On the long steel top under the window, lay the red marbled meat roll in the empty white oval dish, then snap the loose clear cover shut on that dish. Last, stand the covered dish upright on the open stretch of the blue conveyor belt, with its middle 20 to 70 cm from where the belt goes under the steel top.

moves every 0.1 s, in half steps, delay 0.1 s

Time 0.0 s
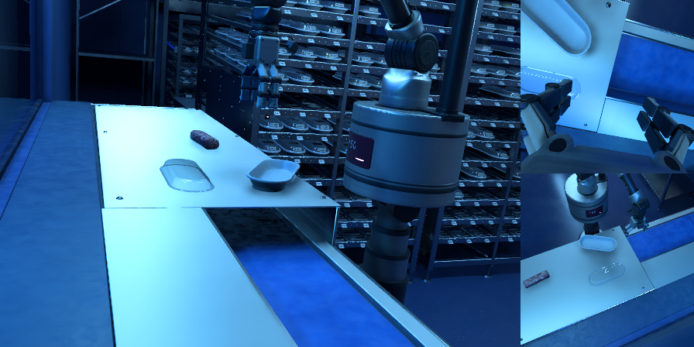C514 R503538561501600497528497404120e561433600

hold
R496502517499504502500
R491506540498510503496
R483512567500516504500
R480518590498522506496
R477518602499526509500
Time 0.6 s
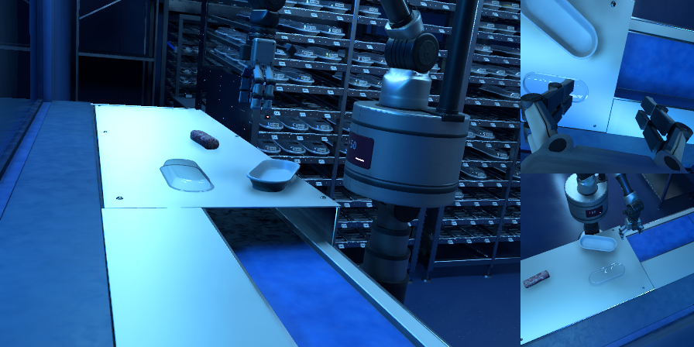C514 R501540571498600497520497402115e560431603

R478516605499526509500
R475516605502526508500
R475518605502526508496
R475518605502526508500
R478518607502526508496
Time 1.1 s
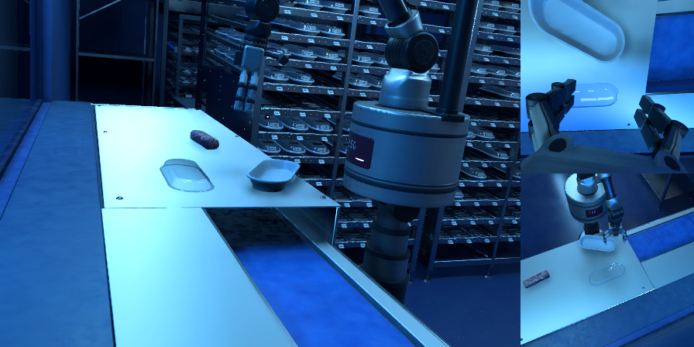C514 R494545598490599497496497400109e559428616

R477520609502526508500
R475520608502526508497
R476520604503524509500
R474520602503524509497
R476522604505526508500
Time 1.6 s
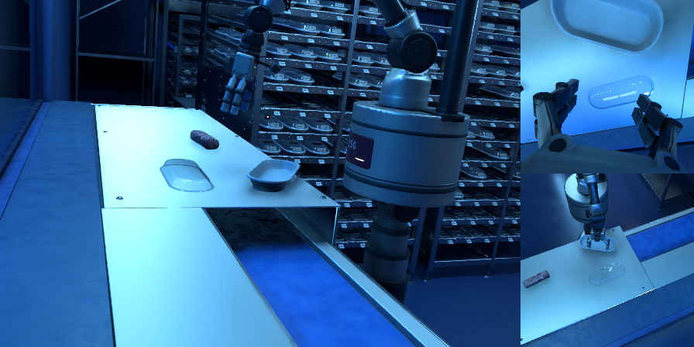C514 R488550625482598501474496404104e555428627

R475522605505526508500
R475522605506526509500
R475522605506526509496
R473522604505526508500
R470520605505526508496
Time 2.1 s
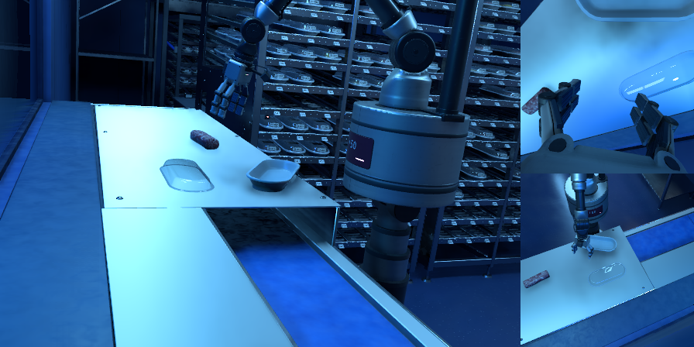C514 R481556652476597509452496412098e550433638

R470518605507526507500
R472518606507526507500
R474518607507526507500
R474518607507526507495
R476518606507526507500
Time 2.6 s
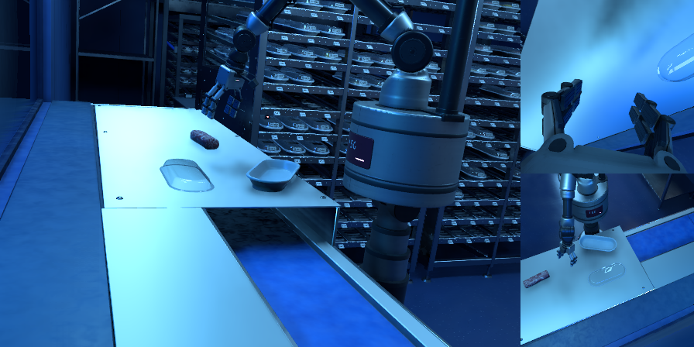C514 R473561679474595519433496426094e544441650

R478520605507526507496
R476522606508526505500
R474522607508526505500
R472524606508526505500
R473526601508526505496
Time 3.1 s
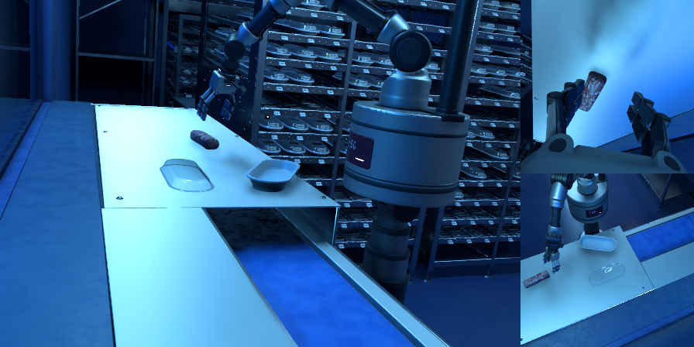C514 R467567706475592530418496443088e539453662

R474532595508524505500
R476542589509520504500
R480548571508514503500
R486546543503508502500
R491530521
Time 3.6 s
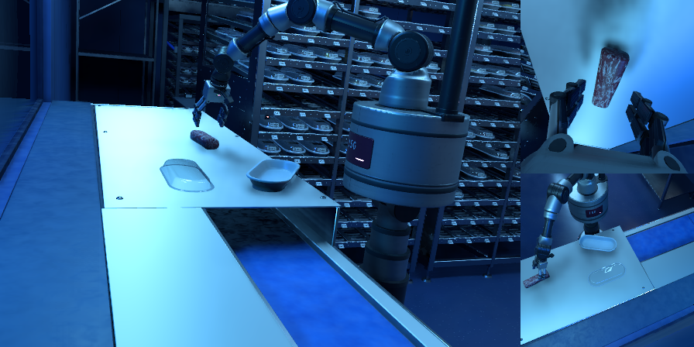C514 R461577728479589539409496459084e534473672

hold
hold
hold
hold
hold
R496518509500500500503
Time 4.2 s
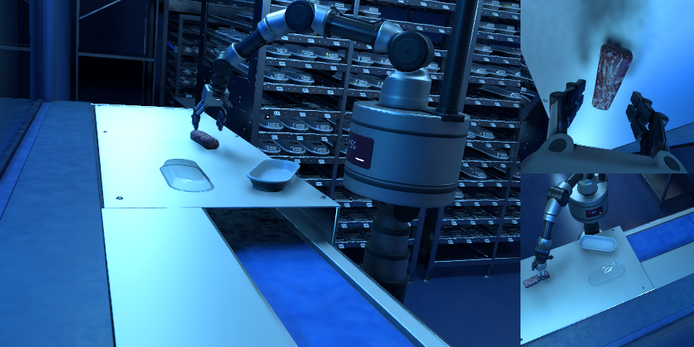C514 R460580730478589540409496459084e533478673

R495536518500500500495
R494548520500502500500
R491546518502502501492
R493542515
R496534514
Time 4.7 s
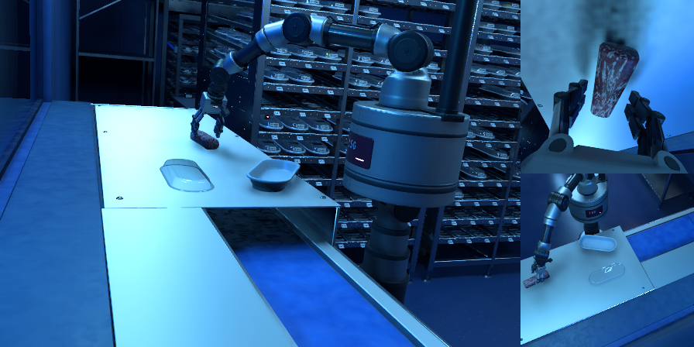C514 R459588733479589540408496460076e532489675

R497520508
hold
hold
R500498500500500500471
hold
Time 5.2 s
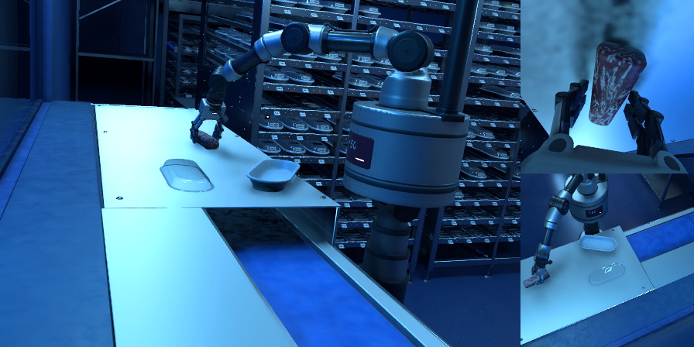C514 R458593735478589540408496460076e532495676

hold
hold
hold
hold
hold
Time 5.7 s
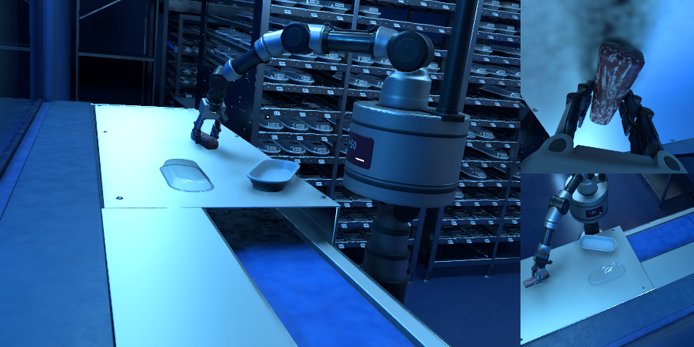C514 R458593735478589540408496460053e532495676

hold
hold
hold
R499504502500500500523
hold
hold
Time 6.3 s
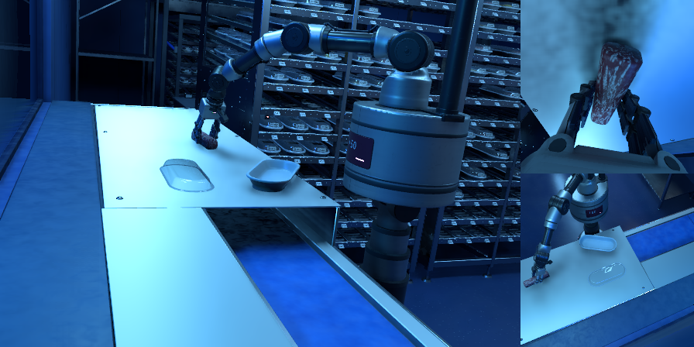C514 R458593735478589540408496460051e532495676

R500498500
hold
hold
R503500492
R511500476
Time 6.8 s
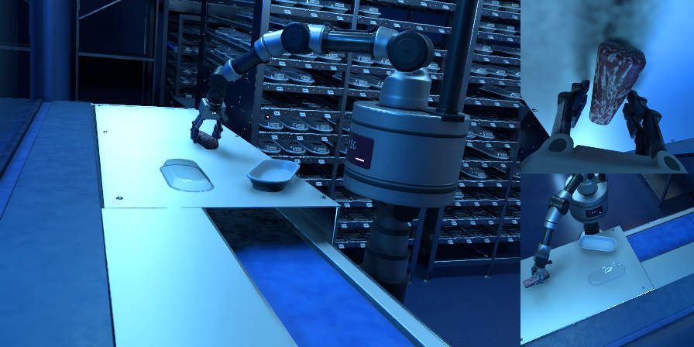C514 R458593735478589540408496460071e532495676

R517500463
R517498459
R518498461
R516498465
R512500474
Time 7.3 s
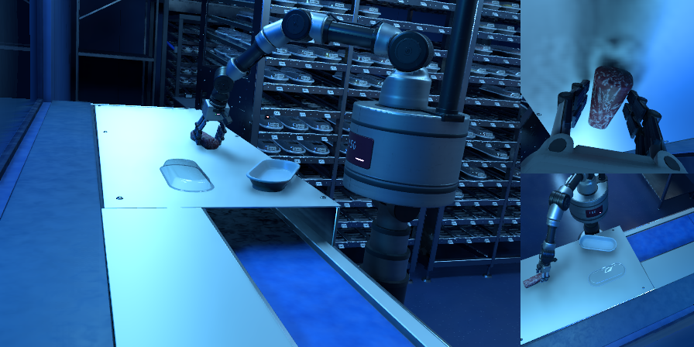C514 R462593726478589540408496460071e532485673

hold
hold
hold
R500500500498500499475
hold
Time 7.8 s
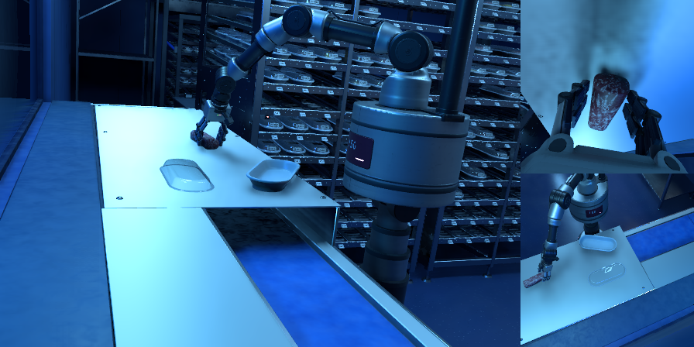C514 R463593724478589540408496460071e531482671

hold
hold
hold
hold
hold
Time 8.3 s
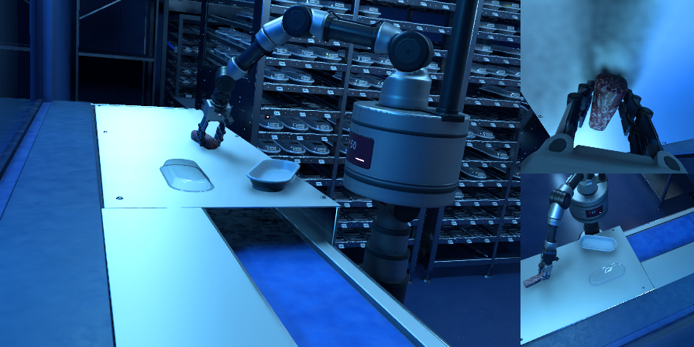C514 R463593724479589540408496460052e531482671

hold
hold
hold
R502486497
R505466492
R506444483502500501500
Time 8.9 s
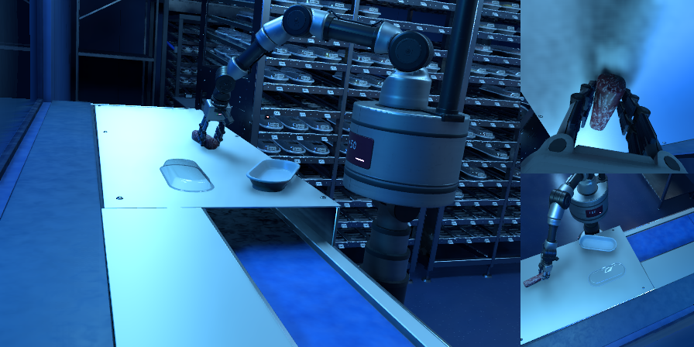C514 R464592723479589540408496460048e532481671

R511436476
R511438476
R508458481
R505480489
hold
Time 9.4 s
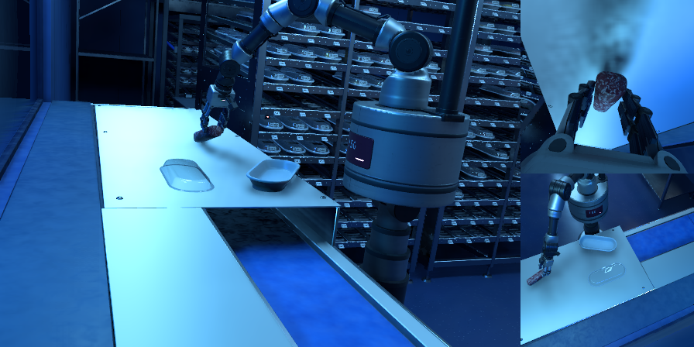C514 R466578718478589540408496460054e534467668

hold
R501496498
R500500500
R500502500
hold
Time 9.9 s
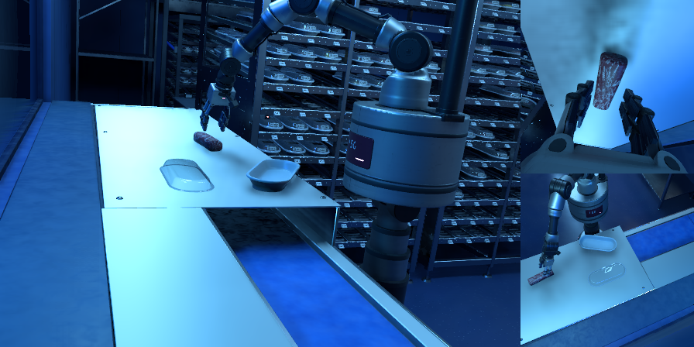C514 R466577718479589540408496460057e534466667

hold
hold
R494510517495500497538
R488522533489498495536
R486534541487498494500
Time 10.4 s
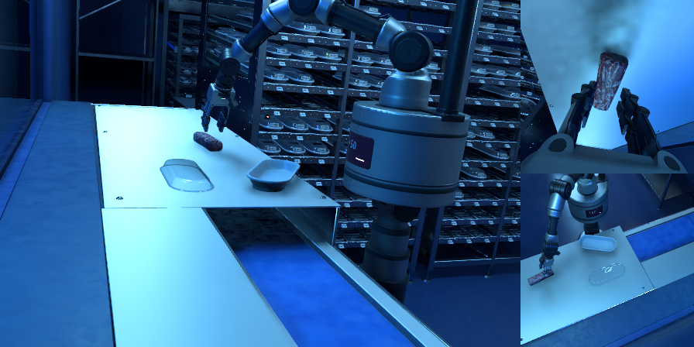C514 R466578719479590539408496460047e534468668

R485538538489500495527
R487544527492500497500
R491546521497500501508
R496542514
R497534508
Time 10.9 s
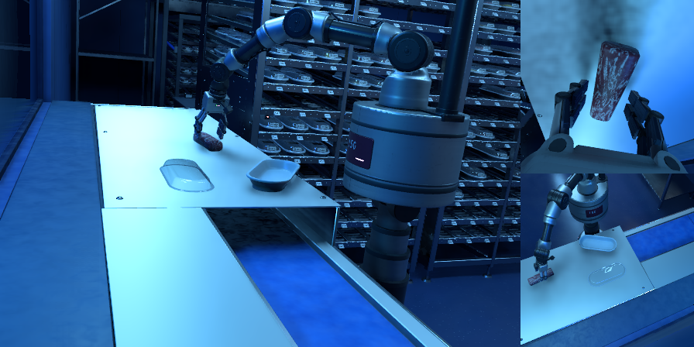C514 R463588727483593531408497460075e533485675

R498520503
hold
hold
R500498500500500500471
hold
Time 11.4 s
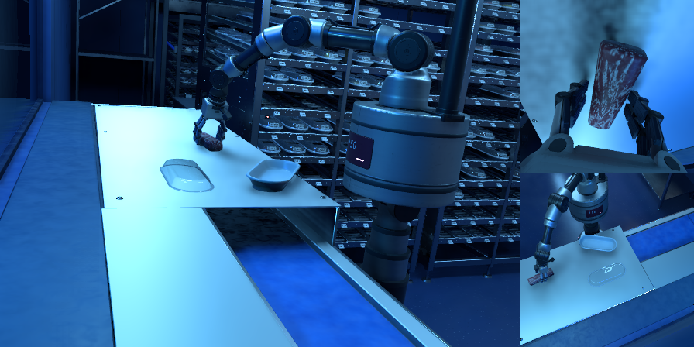C514 R462593728482593532408496460076e532490676

hold
hold
hold
hold
hold
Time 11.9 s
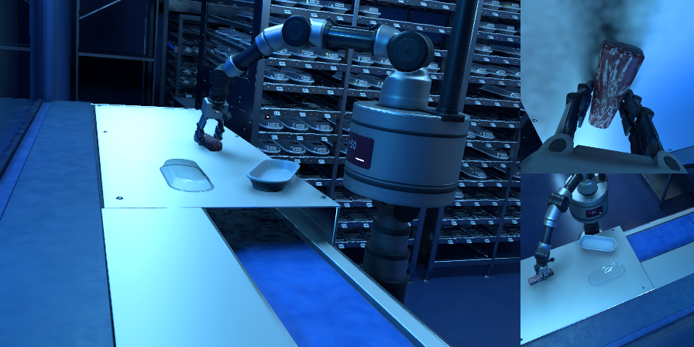C514 R462593728482593532408496460053e532489675

hold
hold
hold
R502486497
R503468492
R504444486
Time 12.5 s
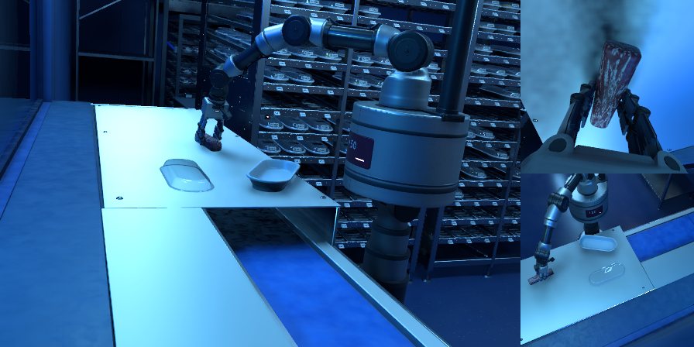C514 R463592728483593531408497460048e532488675

R509430479
R509436479
R506452483
R505476492
R501490498
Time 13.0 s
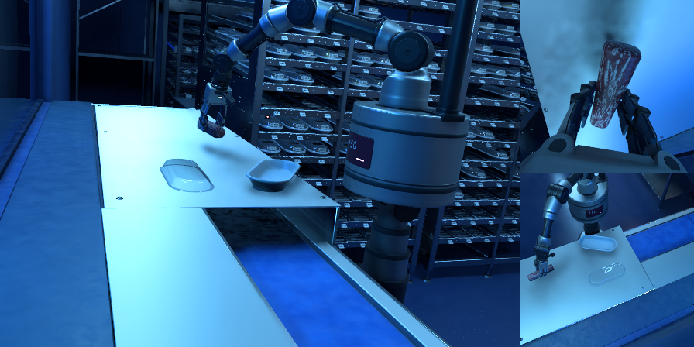C514 R464578724482593532408496460048e534473673

hold
R500498500
R503498495
R514498475500504500500
R527498451500510500500
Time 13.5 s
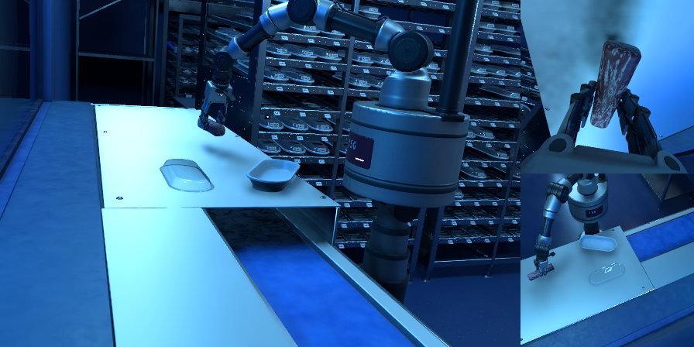C514 R465577723483593531408496460048e535472672

R540496423500514500500
R546496406500516500500
R551494402500518500500
R552494401500520500500
R554496402498520499500
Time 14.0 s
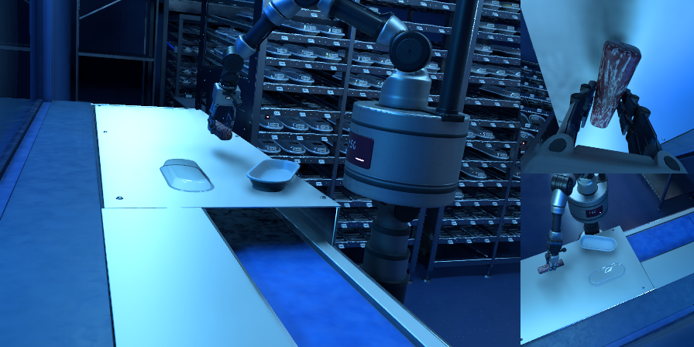C514 R475577704486593534404496472048e536459662

R554498402498518499500
R553498403499518497500
R554496402499520497500
R555498400498520499500
R557500397500520500500
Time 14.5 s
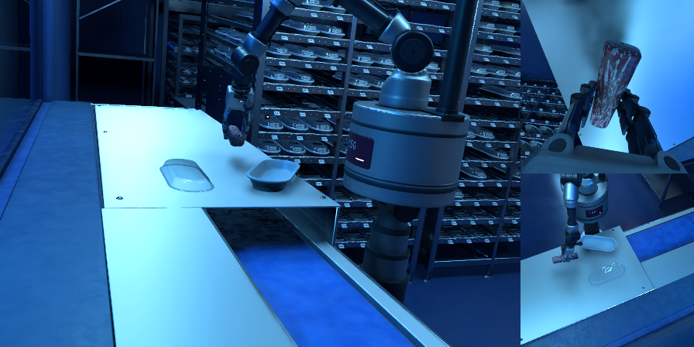C514 R489576678492593535401496489048e538449648

R557500397500520500500
R557498401499518497500
R556498403499518497500
R554498402498520499500
R554496399498520499500
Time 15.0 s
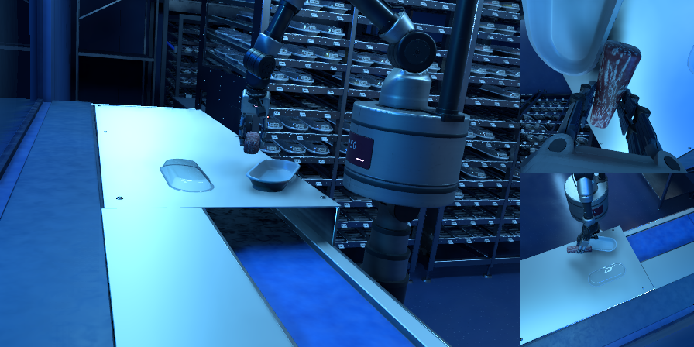C514 R504576652498593536400496505048e540443632

R554496399498520499500
R551500402500518500500
R549508410501516498500
R537516431499510497500
R522520455498506499500
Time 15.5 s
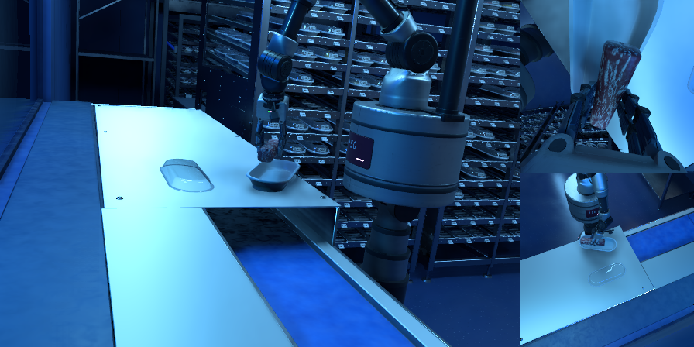C514 R517576627504593536403495522048e545441615

R510512478
R503504492
hold
hold
R500518500
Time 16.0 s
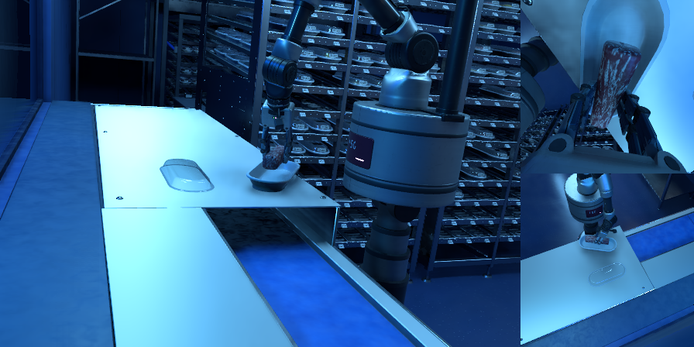C514 R520579620505593536403496524048e545443611

R501536498
R499542497
R497538498
R498532499
R500528500500500500514
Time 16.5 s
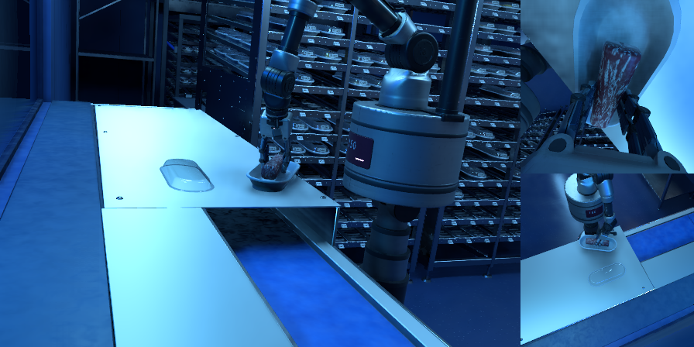C514 R520588620505593536403496525048e540449609

R498516499
R500506500
hold
hold
hold
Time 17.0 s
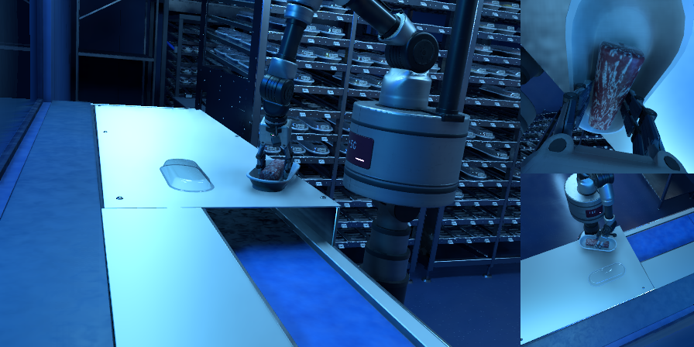C514 R520591620505593536403496525062e538453608

R500478500500500500506
R500454500500500500518
R489434498497498501500
R474430495496494500522
R441452488492486502500
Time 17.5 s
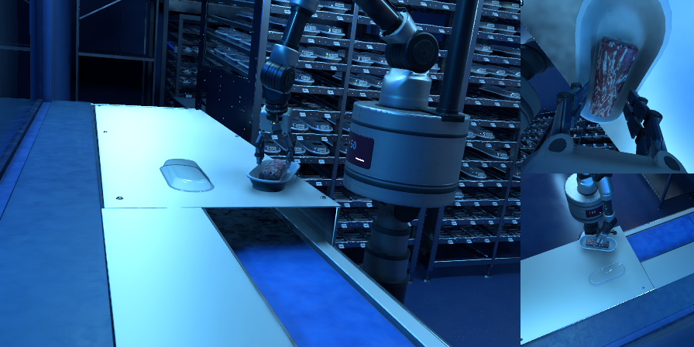C514 R519581620504594535403496523077e542446610

R414482482487480501513
R399502483484476502500
R397506483483474501510
R401506484483474501500
R400504481483476501511
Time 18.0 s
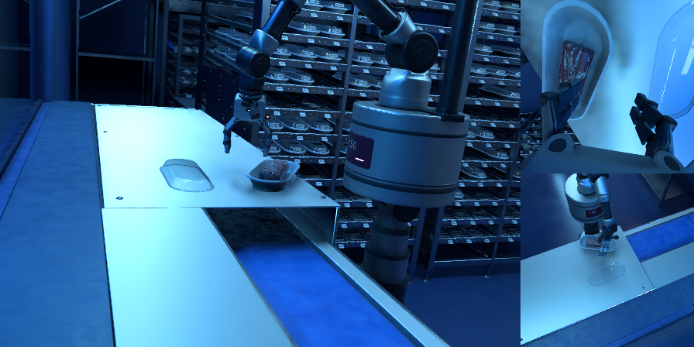C514 R496577615499597523400498504100e541446615

R398506481483476501500
R394508484483474501511
R396508488483474501500
R399508487484476499508
R411522487484480499500
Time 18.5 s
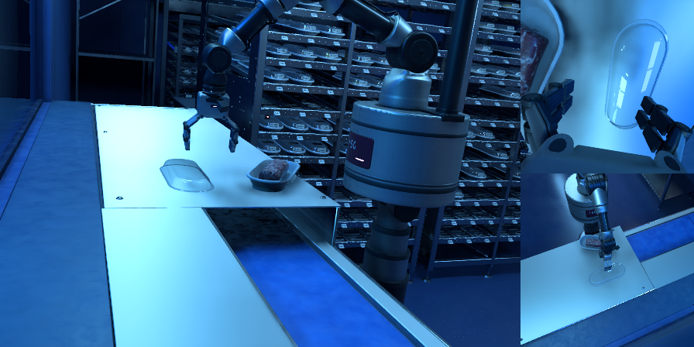C514 R470579611496600507402498482116e532460619

R427536488487482499500
R456542495493488500500
R479538499
R496524500
hold
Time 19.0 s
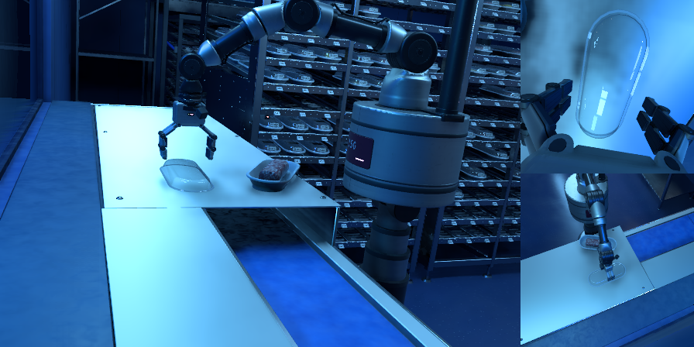C514 R457587609498600499404498471119e525480621

hold
hold
R499516497
R499532497
R501540498
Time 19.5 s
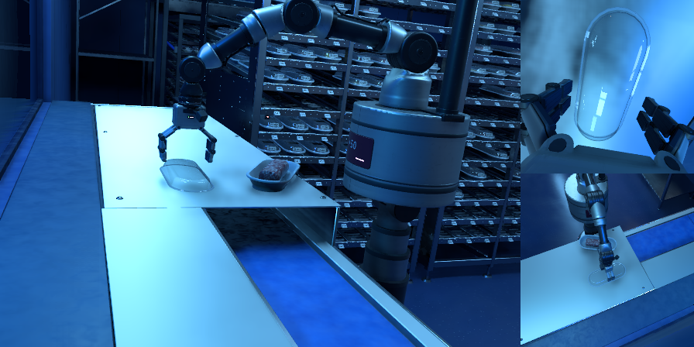C514 R457589609497600499404497472119e524481621

R500534500
R502530501
R502524501
R500516500
hold
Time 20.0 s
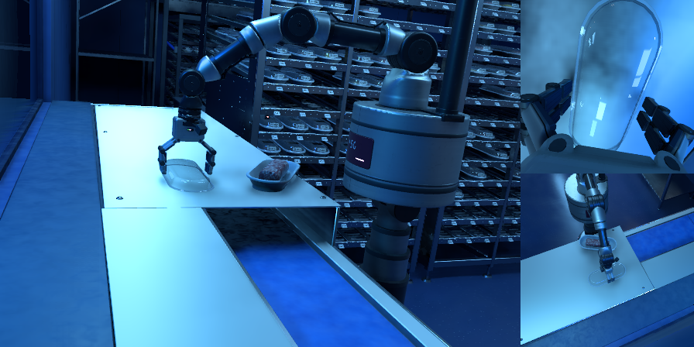C514 R457597609497600499404497472119e523488621

hold
R500500500500500500481
R500500500
hold
hold
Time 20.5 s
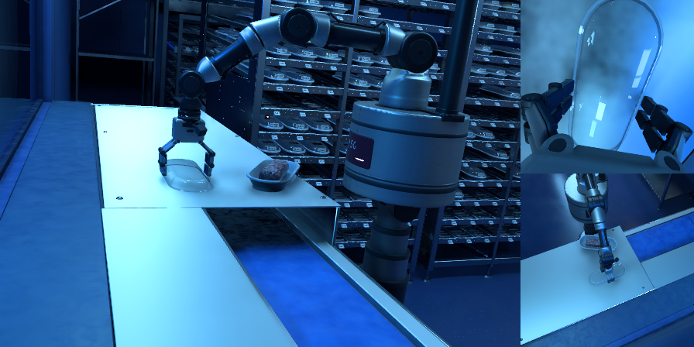C514 R457598609497600499404497472113e523488621

hold
hold
hold
hold
R500488500
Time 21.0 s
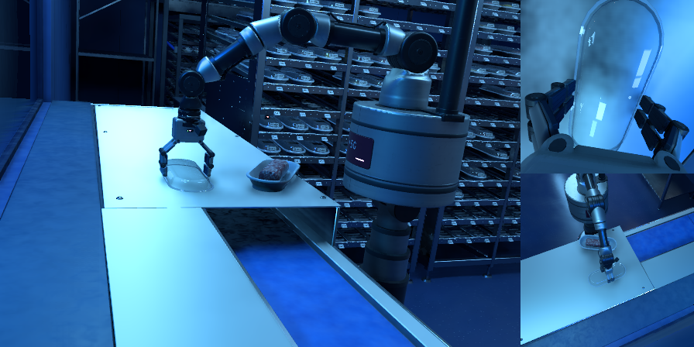C514 R457598609497600499404497472112e523488620

R500474500
R500458500
R504452500
R506446502
R509446501
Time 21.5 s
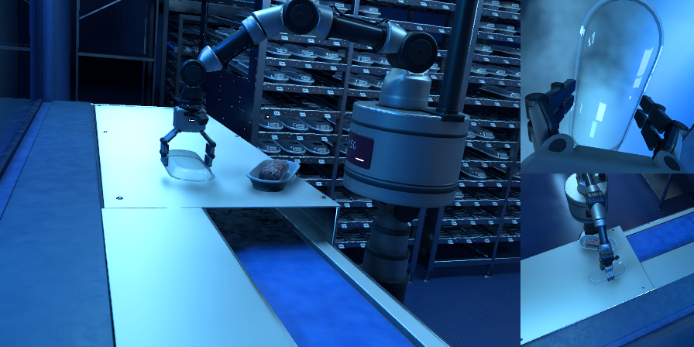C514 R457589609497600499404497472112e524482621

R509454501
R506466502
R503482502
hold
hold
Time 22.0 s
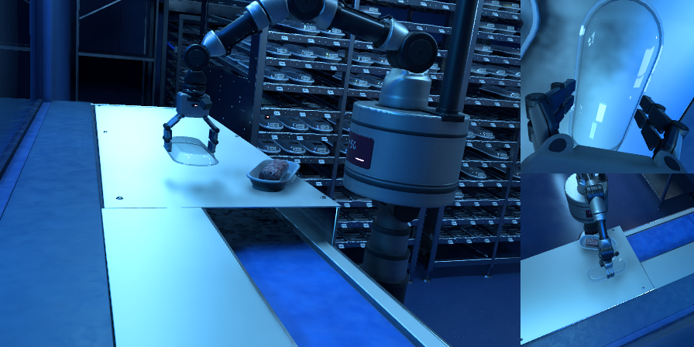C514 R459580609497600499404497472112e527472621

hold
R521498501500504500500
R542498506500510500500
R566496509500516500500
R582496513500520500500
R593496515500522500500
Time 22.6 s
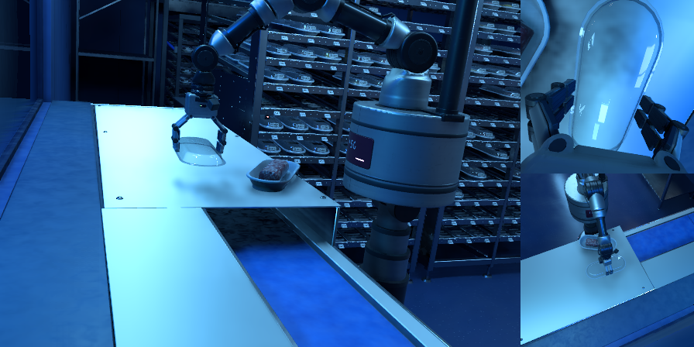C514 R467580610497600500402497478112e529464621

R598494518499524497500
R597492520499524497500
R596492521499524497500
R598492521501524498500
R600494519501526498500
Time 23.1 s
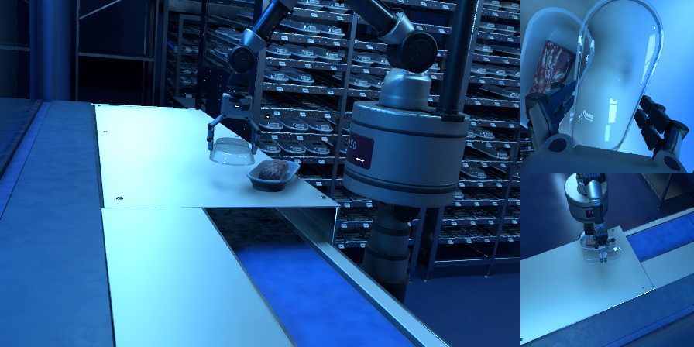C514 R491578615496600500400496500112e538447624

R600496519499526497500
R595498519499522497500
R583506516501520498500
R567514510501516498500
R540520504499510497500
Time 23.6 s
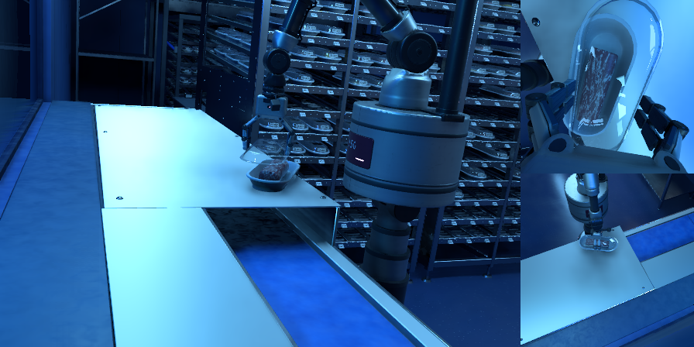C514 R515578620496600500402496521112e546437626

R517522504
hold
hold
R500500500
hold
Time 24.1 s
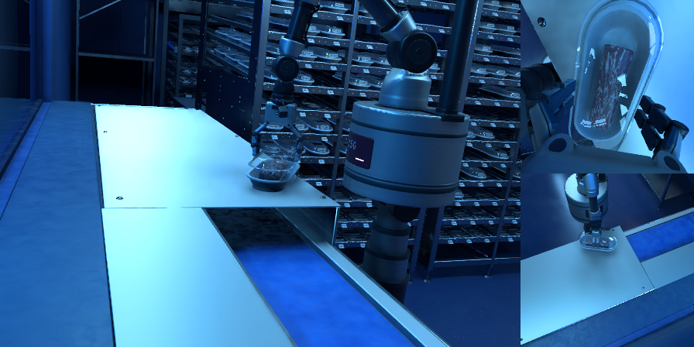C514 R521582621498600500403498525112e544439626

R500502500
R498512499
R498522499
R500526500
R500522500
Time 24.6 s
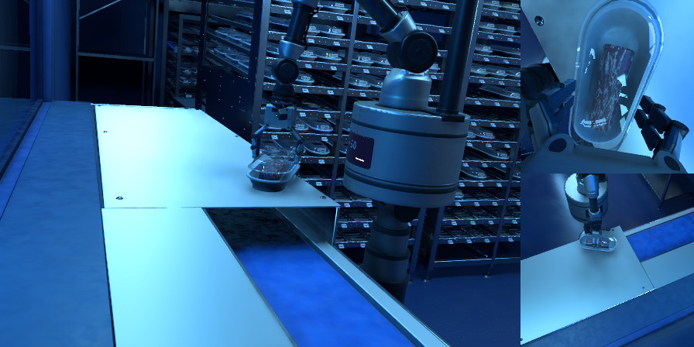C514 R521584621498600500403498525112e543441626

R500518500
R500516500
R498516499
R500518500
R500518500
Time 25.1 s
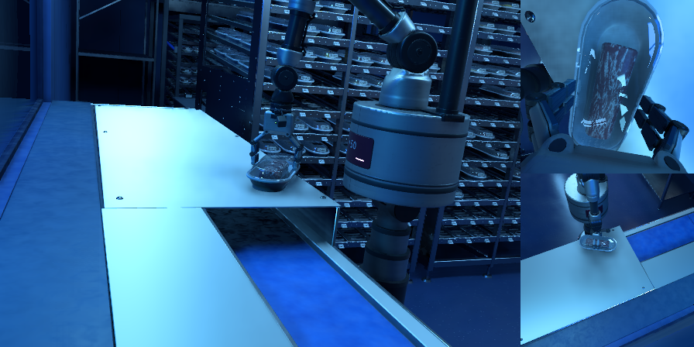C514 R520588621497600501403497525112e540444625

R500518500500502500500
hold
hold
R500510500
R500502500
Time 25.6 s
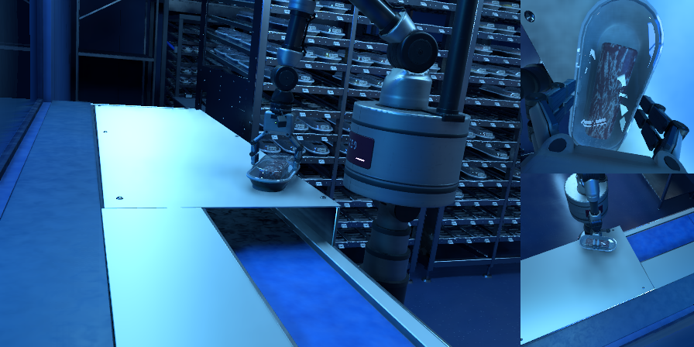C514 R520588621497600501403497525112e540444625

R500494500
R498488499
R500486500
R500490500
hold
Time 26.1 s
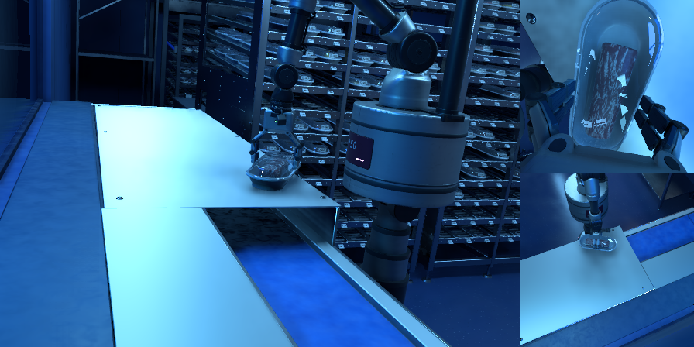C514 R520587621497600501404497526112e541443625

hold
R499480497
R502464494
R503462492
R504468491
R503480492
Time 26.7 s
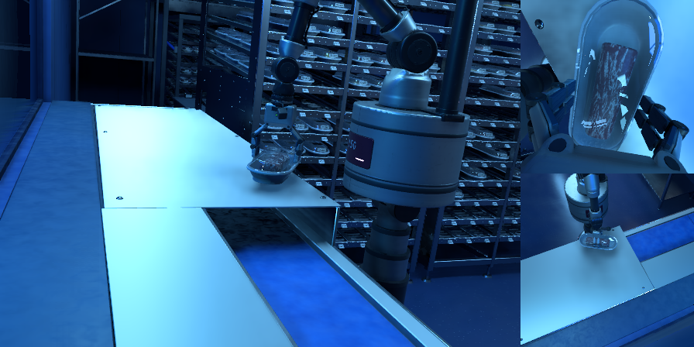C514 R520582620497600501404497526112e544439625

hold
hold
hold
R504498483500496500500
R507496464500494500500
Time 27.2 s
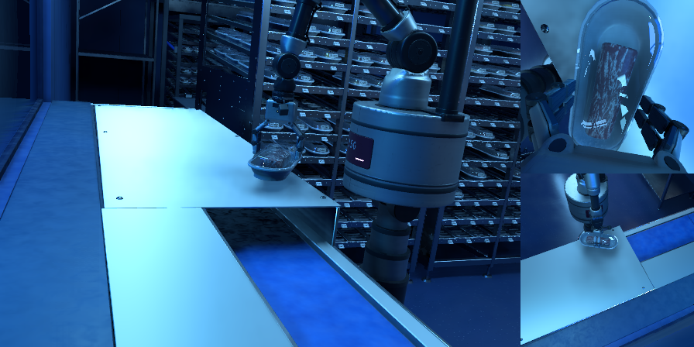C514 R521580619497600501403497526111e546437625

R509496442500492500500
R509494427500490500500
R511494417500486500500
R515494407499486502500
R517498399497486501500
